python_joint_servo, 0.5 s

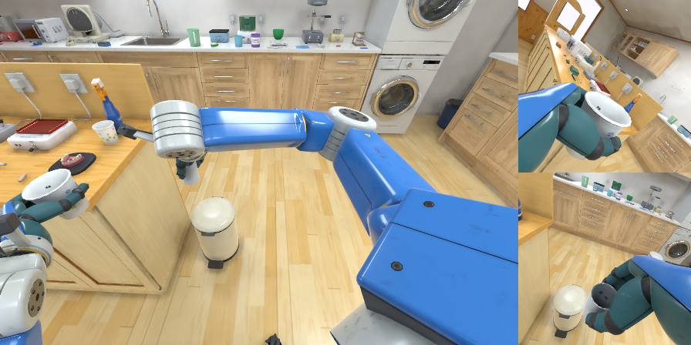R joints 72 49 -55 121 48 -109 126, 560 -92 994, 27 26 -93, 69 -72 0, 35, tips 16 20 124, 21 69 125, 4 69 125. L joints 11 13 -10 139 -5 -65 102, 564 131 1034, 74 -66 -16, -67 -75 0, 28, tips 16 -26 124, 21 -71 125, 4 -67 125. Torso joints 531. Base. Head -30 41. Camera 127 -47 1329, 65 -37 -66, -50 -87 0
right.servo_j([1.263, 0.854, -0.955, 2.117, 0.833, -1.905, 2.207])
right.gripper.move(0.035)
right.move_thumb(0.016, 0.020, 0.124)
right.move_index(0.021, 0.069, 0.125)
right.move_middle(0.004, 0.069, 0.125)
left.servo_j([0.185, 0.220, -0.178, 2.420, -0.092, -1.140, 1.779])
left.gripper.move(0.028)
left.move_thumb(0.016, -0.026, 0.124)
left.move_index(0.021, -0.071, 0.125)
left.move_middle(0.004, -0.067, 0.125)
torso.move(0.531)
base.move(0.000, 0.000, 0.000)
head.move(-0.518, 0.718)

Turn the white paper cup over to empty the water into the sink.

right.servo_j([1.271, 0.841, -0.960, 2.111, 0.831, -1.913, 2.211])
right.gripper.move(0.019)
right.move_thumb(0.017, 0.030, 0.122)
right.move_index(0.020, 0.062, 0.123)
right.move_middle(0.005, 0.065, 0.123)
left.servo_j([0.180, 0.227, -0.167, 2.422, -0.078, -1.134, 1.779])
left.gripper.move(0.014)
left.move_thumb(0.016, -0.029, 0.123)
left.move_index(0.021, -0.070, 0.124)
left.move_middle(0.004, -0.065, 0.124)
base.move(-0.003, -0.040, -0.017)
